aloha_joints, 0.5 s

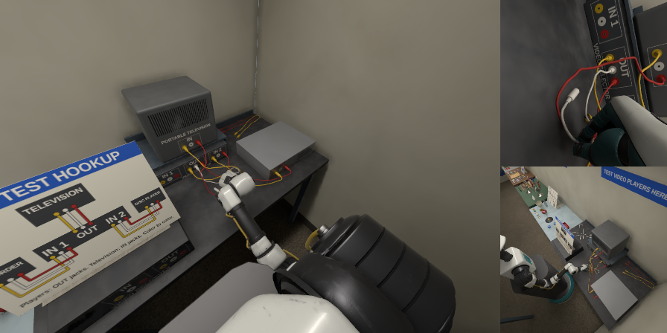R joints 3 2 107 -5 -64 -34, 482 -289 30, 21 -45 -87, 91 42 0, 0, tips 14 42 125, 17 53 126, 7 44 67, -10 41 59, -21 40 54. Torso joints 366. Base. Head -38 45. Camera 67 -53 668, 53 -43 -73, -62 -79 1
[0.060, 0.041, 1.875, -0.093, -1.113, -0.590, 0.00, 0.014, 0.042, 0.125, 0.017, 0.053, 0.126, 0.007, 0.044, 0.067, -0.010, 0.041, 0.059, -0.021, 0.040, 0.054, 0.366, 0.000, 0.000, 0.000, -0.667, 0.790]

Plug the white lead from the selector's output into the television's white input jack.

[0.055, 0.054, 1.932, -0.050, -1.160, -0.627, 0.00, 0.017, 0.064, 0.117, 0.020, 0.031, 0.116, 0.007, 0.045, 0.063, -0.011, 0.042, 0.056, -0.021, 0.041, 0.052, 0.366, 0.000, 0.000, 0.000, -0.666, 0.790]
